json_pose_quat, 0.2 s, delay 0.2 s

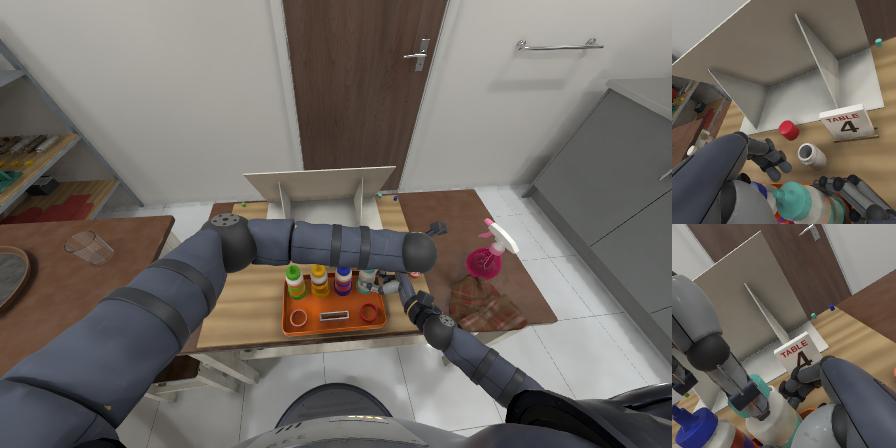R 441 -127 89, 42 83 -36, 89 -45 0, 38, tips 15 18 124, 24 71 125, 6 72 125, -10 43 56, -22 42 51. L 441 -121 151, 0 0 -100, -85 -52 0, 55, tips 15 -12 124, 24 -82 125, 6 -82 126, -10 -41 67, -22 -39 60. Base. Camera 127 -7 701, 63 -6 -77, -9 -100 0
{"right": {"position": [0.441, -0.127, 0.089], "rotation": [0.299, -0.702, -0.431, -0.482], "gripper": 0.038, "thumb": [0.015, 0.018, 0.124], "index": [0.024, 0.071, 0.125], "middle": [0.006, 0.072, 0.125], "ring": [-0.010, 0.043, 0.056], "little": [-0.022, 0.042, 0.051]}, "left": {"position": [0.441, -0.121, 0.151], "rotation": [0.001, -0.872, 0.490, 0.000], "gripper": 0.055, "thumb": [0.015, -0.012, 0.124], "index": [0.024, -0.082, 0.125], "middle": [0.006, -0.082, 0.126], "ring": [-0.010, -0.041, 0.067], "little": [-0.022, -0.039, 0.060]}, "base": [0.000, 0.000, 0.000]}

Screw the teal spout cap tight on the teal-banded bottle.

{"right": {"position": [0.440, -0.127, 0.089], "gripper": 0.023, "thumb": [0.018, 0.047, 0.116], "index": [0.022, 0.057, 0.122], "middle": [0.006, 0.058, 0.121], "ring": [-0.011, 0.043, 0.056], "little": [-0.021, 0.042, 0.051]}, "left": {"position": [0.441, -0.122, 0.144], "rotation": [0.001, -0.872, 0.490, -0.001], "gripper": 0.049, "thumb": [0.015, -0.016, 0.124], "index": [0.024, -0.078, 0.125], "middle": [0.006, -0.077, 0.126], "little": [-0.021, -0.039, 0.060]}}
